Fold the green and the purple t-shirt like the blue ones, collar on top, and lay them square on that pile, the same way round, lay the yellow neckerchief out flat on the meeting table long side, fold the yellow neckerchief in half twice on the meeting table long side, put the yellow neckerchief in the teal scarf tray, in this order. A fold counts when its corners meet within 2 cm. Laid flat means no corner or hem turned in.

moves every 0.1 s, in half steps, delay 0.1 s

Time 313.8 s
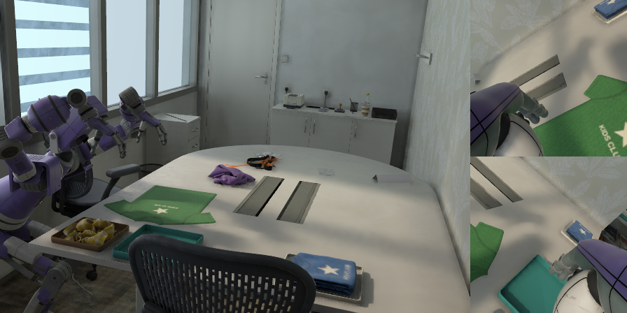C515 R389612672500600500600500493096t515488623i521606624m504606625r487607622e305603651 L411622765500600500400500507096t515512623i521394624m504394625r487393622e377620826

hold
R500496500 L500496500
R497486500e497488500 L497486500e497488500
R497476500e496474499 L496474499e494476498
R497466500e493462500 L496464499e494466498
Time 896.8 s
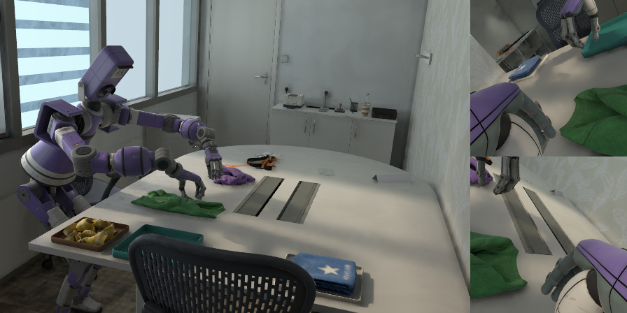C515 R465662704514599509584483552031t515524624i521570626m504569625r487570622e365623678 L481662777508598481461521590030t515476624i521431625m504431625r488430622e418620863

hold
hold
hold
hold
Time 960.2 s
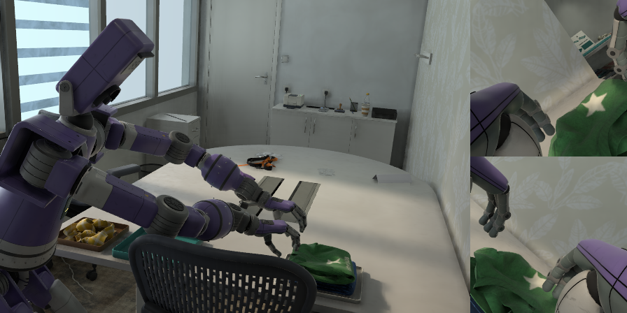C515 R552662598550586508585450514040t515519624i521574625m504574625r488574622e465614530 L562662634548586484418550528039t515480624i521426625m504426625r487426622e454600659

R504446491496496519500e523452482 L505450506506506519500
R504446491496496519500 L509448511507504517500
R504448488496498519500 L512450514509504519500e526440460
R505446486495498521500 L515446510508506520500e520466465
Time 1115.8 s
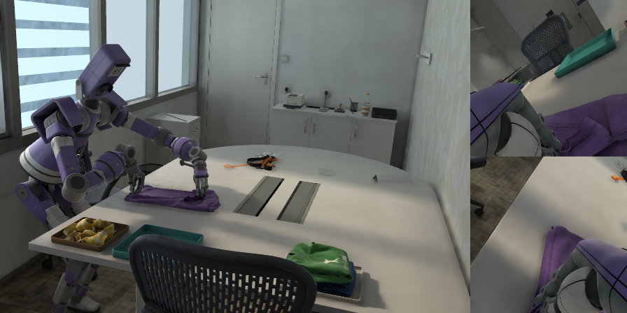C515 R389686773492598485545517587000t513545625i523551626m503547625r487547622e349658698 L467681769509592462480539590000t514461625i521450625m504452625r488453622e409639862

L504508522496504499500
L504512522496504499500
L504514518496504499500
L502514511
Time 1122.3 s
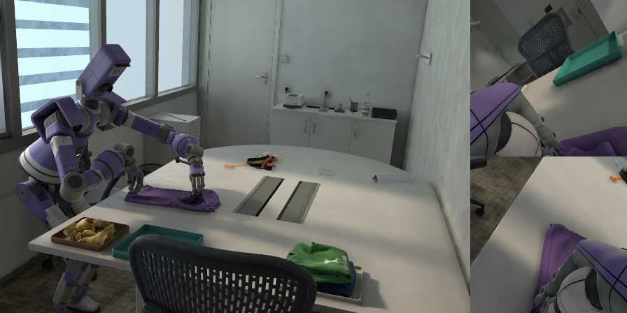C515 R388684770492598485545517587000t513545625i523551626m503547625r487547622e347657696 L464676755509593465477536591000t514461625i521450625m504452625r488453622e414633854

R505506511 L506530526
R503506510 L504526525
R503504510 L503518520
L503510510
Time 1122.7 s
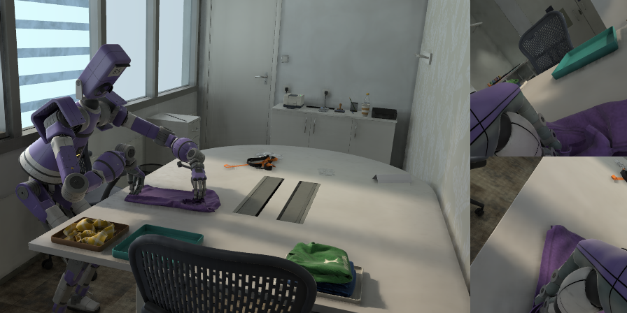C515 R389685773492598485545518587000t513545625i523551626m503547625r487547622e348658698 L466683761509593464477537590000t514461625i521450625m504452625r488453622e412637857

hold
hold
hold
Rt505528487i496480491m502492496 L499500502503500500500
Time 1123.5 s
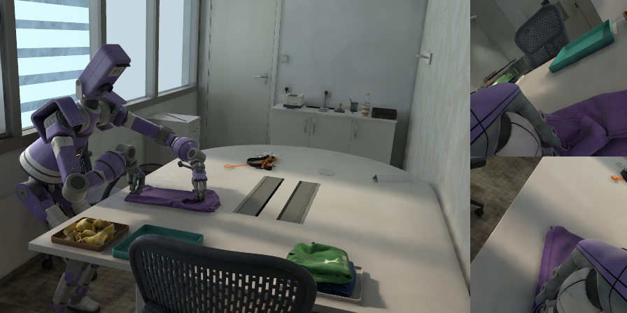C515 R389686773492598485545517587000t513545624i522553626m504551626r487553622e349658698 L466684763508595468477533592000t515460624i522448626m504448624r487447622e412636857

R500500503t502480501i499515499m500511499r501509499 L502498504512500504500t500515501i499487499
R500498503t500492501i499506500r501505500 L502498504512500504500t500506500i500495499m500494500r500497499
R500498503t500499500 L504496505513500502500t500501500i500500499m500499500
R500500503t500502500i500499500 L502500504510500503500
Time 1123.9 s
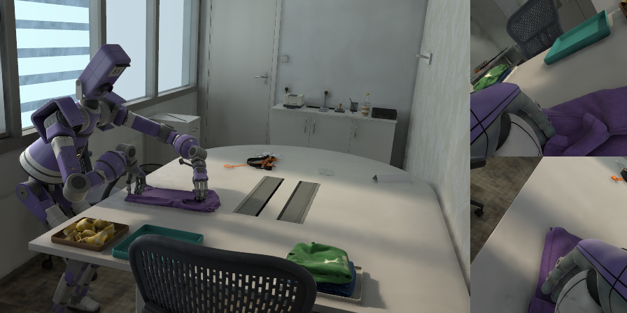C515 R390685774492598485545517587033t515522625i521571625m504569625r488569622e349658699 L467683764505598478476522595031t515477624i521430625m504430625r487431622e414632855

L502498501508500503500
hold
hold
hold
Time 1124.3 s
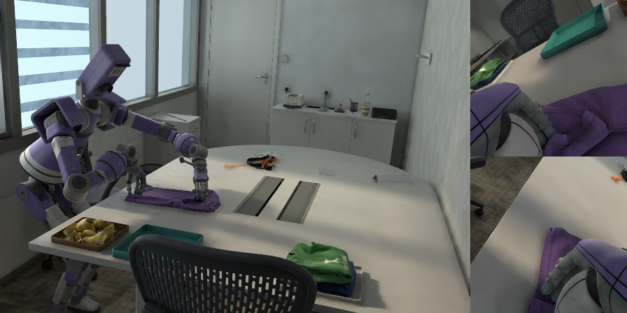C515 R390685774492598485545517587031t515524624i521570625m504570626r488570622e350658699 L467683765504599483476517596031t515476625i521430625m504430625r487430622e415630853

hold
R500488503500502500500r500501500 L504498508504500501500
R499478504 L508494516507500500500
R499470504 L509488526509500501500
R500466503500502500500 L506484533512500504500
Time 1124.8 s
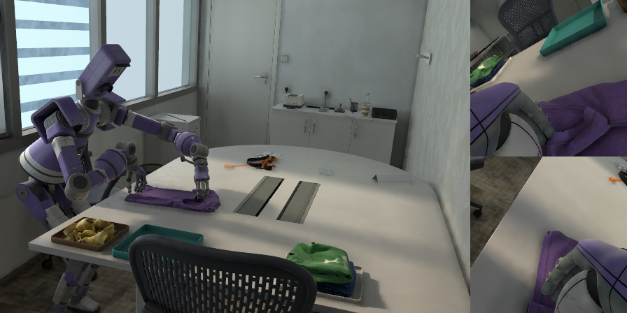C515 R389683775492598485546517587031t515524624i521570625m504570626r488570622e351658700 L468683767504599486476515596031t515476625i521430625m504430625r487430622e416629853

R503466500500506500500 L501480540512500504500
R503470495501508498500 L496476547510502503500e499472533
R504474483501508498500 L486470558506504502500
R505474472500510500500 L476460569504504501500
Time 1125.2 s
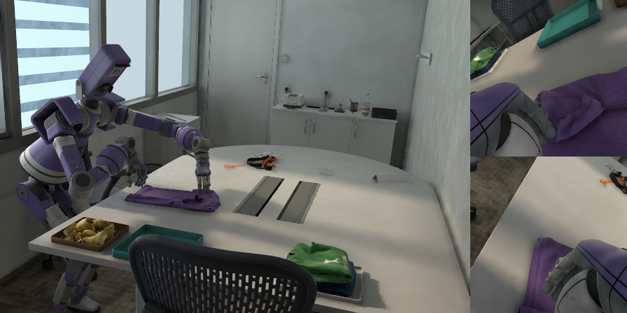C515 R390676775492599486549517585031t515524624i521570625m504570626r488571622e354656700 L468679776502600494476506597031t515476625i521430625m504430625r487430622e416625858

R505476465501512498500 L467454575504504501500
R509476460503514500500 L458454576505504503500
R512478459503512500500 L450460570505506503500
R514480463501512498500 L448468563503506502500
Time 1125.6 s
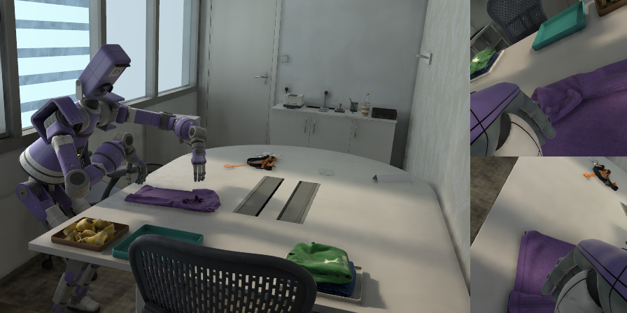C515 R392670766491599488558515580031t515524624i521570625m504570626r488571622e352653695 L460668794501600498480502598031t515476625i521430625m504430625r487430622e411619874

R516484470501512498500 L444482556503506502500e464478558
R521486478504510498500 L440494546506506502500
R538484481505510496500 L430500541506506502500
R555484480503510495500 L417506537505508503500
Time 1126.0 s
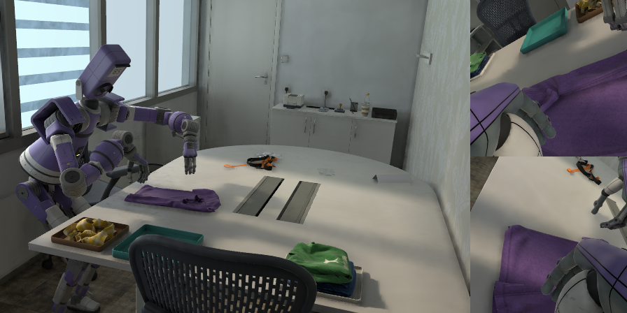C515 R396666760492599491565512575031t515524624i521570625m504570626r488571622e350650691 L447665805501600501484499599031t515476625i521430625m504430625r487430622e403615887

R570486484503510495500 L411510535505508503500
R584486486505510493500 L407514535506508502500
R591486489506510495500 L405514531504508501500
R596488489506510495500 L405516526503508502500
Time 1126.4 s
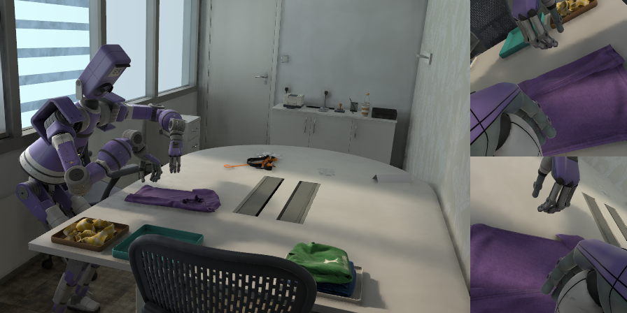C515 R412663757495600495571507571031t515524624i521570625m504570626r488571622e354648692 L427667814500600505490495599031t515476625i521430625m504430625r487430622e392613898

R596490492505510493500 L419516521505508503500
R591494493505508493500 L435514515505508503500
R578498497505506493500 L455512508503506502500
R567500503503504492500 L470512501502504501500
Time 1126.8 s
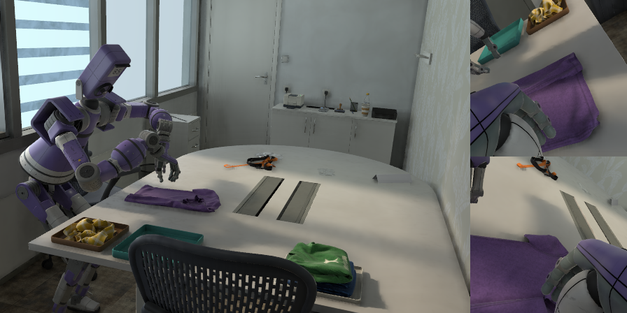C515 R433661755498600500575502566031t515524624i521570625m504570626r488571622e363646697 L411670818500600508495492600031t515476625i521430625m504430625r487430622e383611905

R561504514502502494500 L478512499502504501500
R560506526502502497500 L480510498500504500500
R559510537502502497500 L484510498500504500500
R556512549502500494500 L485510497
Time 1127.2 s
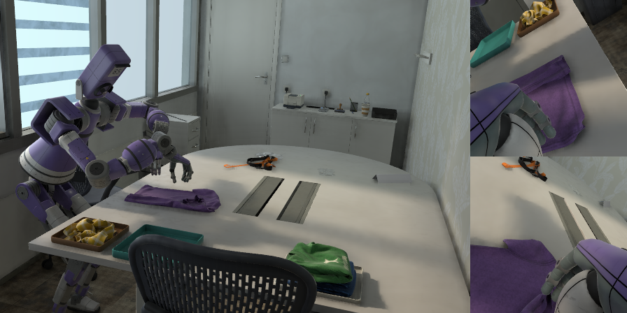C515 R447662759501600502576498565031t515524624i521570625m504570626r488571622e371644704 L406673818500600509498491600031t515476625i521430625m504430625r487430622e381611905

R555516561 L486510495500502500500
R555518571502500497500 L489510495500504500500
R551520577503500495500 L489508495
R548520585 L490508493500502500500
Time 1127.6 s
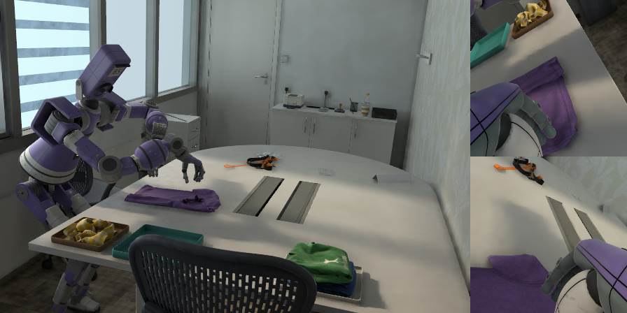C515 R459666773503600504576496565031t515524624i521570625m504570626r488571622e379642716 L403675817500600509501491600031t515476625i521430625m504430625r487430622e382611905

R544520587501502496500 L493508490500504500500
R540524592503500495500e526476570 L494508488
R534520580503500495500e525466552 L495506489500502500500
R525516562e521466539 L498504489
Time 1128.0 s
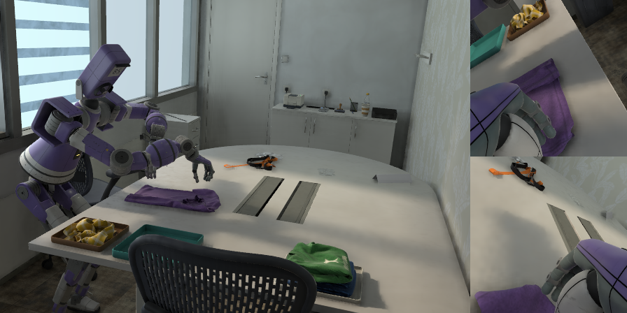C515 R469670791505600505576493565031t515524624i521570625m504570626r488571622e386638733 L401676815500600509503491600031t515476625i521430625m504430625r487430622e383613904

R514510532e511480520
Le503494500
R499500502
L498500499
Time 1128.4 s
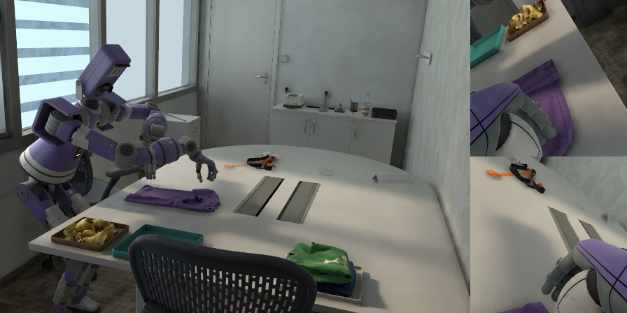C515 R472672797506600505576492564031t515524624i521570625m504570625r488571622e389633738 L401677814500600509503491600031t515476625i521430625m504430625r487430622e385613903

hold
R502502501t500499500i500502500m500502500r500501500 Lt500501500i500499500m500499500r500499499
R504508505500498500500 L499504492497500500500
R507516510499494502500i500501500e501490516 L497508483
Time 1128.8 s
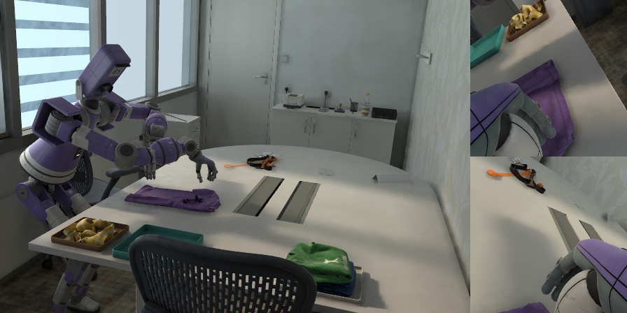C515 R472672798506600506576492565032t515523624i521571625m504571626r488571622e389633738 L401677813500600509503491600032t515477625i521430625m504430625r487429621e385613903

R511526513499492502500e508482523 L496516478497498500500
R512534511499490502500e509480529 L496522478497496500500
R510534507496490502500e506482533 L497522483496496499500
R505534503496490502500e503488534 L497524490496496499500
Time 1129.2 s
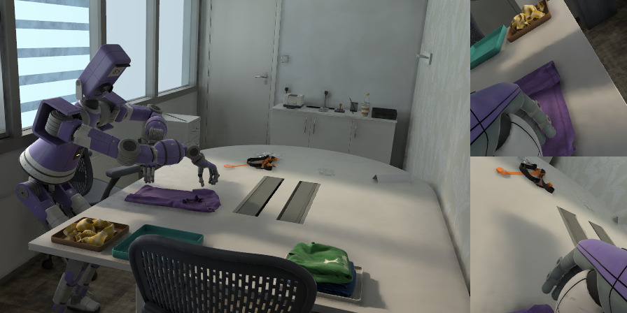C515 R474679800504600505571494570033t515523624i521571625m504572626r488572622e391630743 L400681809500600507501493600033t515477625i521429625m504429625r487429621e388616901

R503536502e500494527 L498528496496496499500
R503538500e499500519 L500530500493494500500
R502532501e498500516 L499528502493494500500
R500522503 L499522502494496498500
